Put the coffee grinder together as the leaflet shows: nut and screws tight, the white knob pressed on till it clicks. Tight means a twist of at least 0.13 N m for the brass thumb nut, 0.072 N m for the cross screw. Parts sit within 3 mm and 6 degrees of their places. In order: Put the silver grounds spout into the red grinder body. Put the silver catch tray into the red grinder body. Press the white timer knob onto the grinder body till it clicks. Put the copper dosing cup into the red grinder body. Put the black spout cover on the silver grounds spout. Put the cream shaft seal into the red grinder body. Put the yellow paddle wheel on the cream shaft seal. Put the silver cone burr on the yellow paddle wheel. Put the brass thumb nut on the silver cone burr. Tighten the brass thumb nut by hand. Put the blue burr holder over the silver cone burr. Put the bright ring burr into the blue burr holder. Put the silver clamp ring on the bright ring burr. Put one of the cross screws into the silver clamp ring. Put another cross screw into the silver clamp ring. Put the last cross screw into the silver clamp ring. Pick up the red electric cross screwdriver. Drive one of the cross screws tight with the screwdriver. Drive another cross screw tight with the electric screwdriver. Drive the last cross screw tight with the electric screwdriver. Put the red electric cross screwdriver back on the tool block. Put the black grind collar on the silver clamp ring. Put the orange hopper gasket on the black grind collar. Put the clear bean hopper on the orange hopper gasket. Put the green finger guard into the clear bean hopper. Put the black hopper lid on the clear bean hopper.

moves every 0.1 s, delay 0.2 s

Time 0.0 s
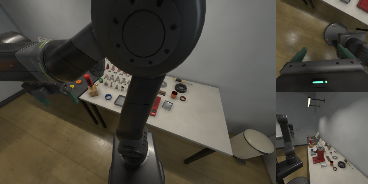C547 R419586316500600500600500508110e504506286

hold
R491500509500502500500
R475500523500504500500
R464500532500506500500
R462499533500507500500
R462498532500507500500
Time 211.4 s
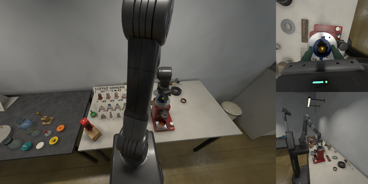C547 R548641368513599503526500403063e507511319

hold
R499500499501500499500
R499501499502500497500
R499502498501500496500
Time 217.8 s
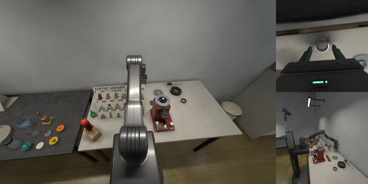C547 R512694465500600504600500508069e496580389

R501498499
hold
hold
hold
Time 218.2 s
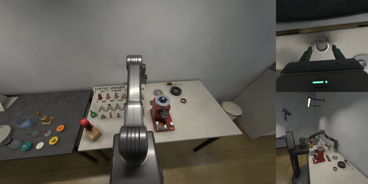C547 R513694465500600504600500508069e496580389

R499503499500500500497
R499508499
R500510499500500500507
R500509500
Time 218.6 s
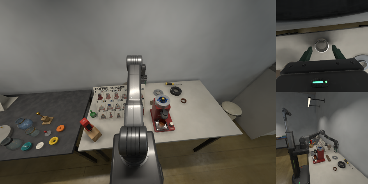C547 R512696465500600504600500508066e496582390

R500507500
R500505499
R500502499
hold
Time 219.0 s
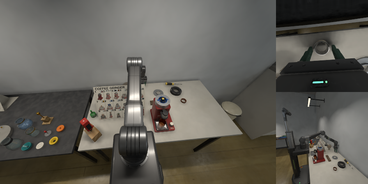C547 R513700465500600504600500508066e496584391

hold
hold
hold
R500499499500500500495
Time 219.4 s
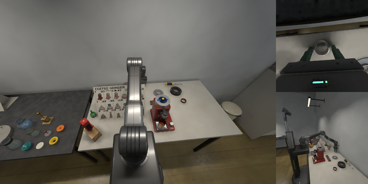C547 R513700465500600504600500508066e496585391

hold
hold
hold
R500499499500500500492
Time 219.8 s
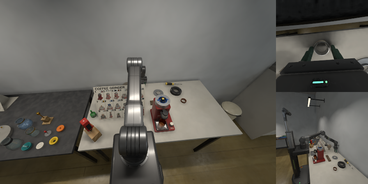C547 R513700465500600504600500508061e496585391

hold
R500499499500500500497
hold
hold
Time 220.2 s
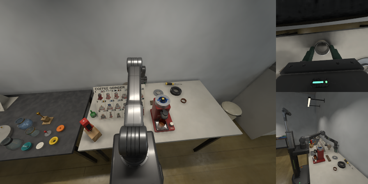C547 R513700465500600504600500508055e496585391

hold
hold
hold
R500487498
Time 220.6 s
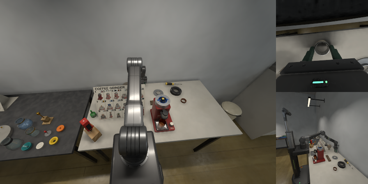C547 R513700465500600504600500508055e496585391

R500473496
R500460494
R500454493
R502452491
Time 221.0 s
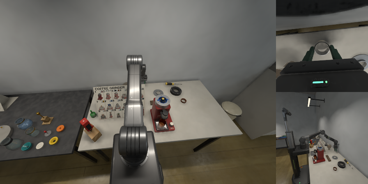C547 R513692464500600504600500508055e496580389

R505455486
R510460478
R514463471
R515466467
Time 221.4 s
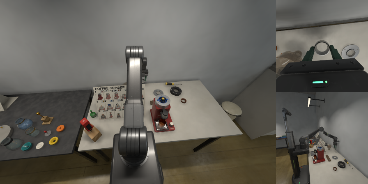C547 R515671457500600504600500508055e498559380

R515467466
R516468465
R517467465
R516468465
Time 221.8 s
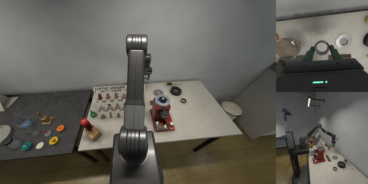C547 R522656443500600504600500508055e501543368

R515468465
R515467465
R515467465
R515467464
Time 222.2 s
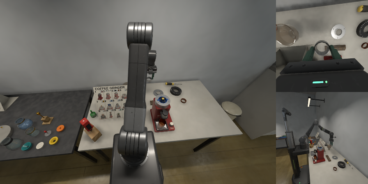C547 R529642428500600504600500508055e504529354

R516469463
R515476461
R515485459
R514492456
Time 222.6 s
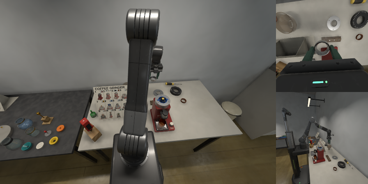C547 R536629412500600504600500508055e506519338

R512496454
R512497453
R512498452
R512498452
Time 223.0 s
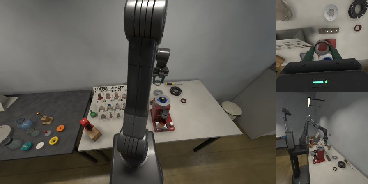C547 R542627392500600504600500508055e507513325

R511499453
R510506460
R508515470
R504521483
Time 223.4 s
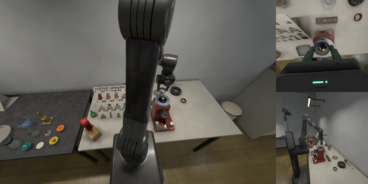C547 R547628373500600504600500508055e506509313

R501522493
R500518498
R499513500
R499506499
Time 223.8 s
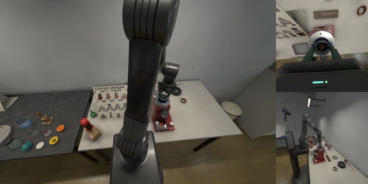C547 R548637368500600504600500508055e509510317

R499501499
hold
hold
hold
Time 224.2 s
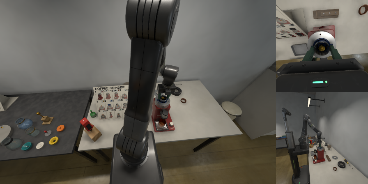C547 R548639368500600504600500508055e510511318

R500500500
R500501500
R499502499
R498503499
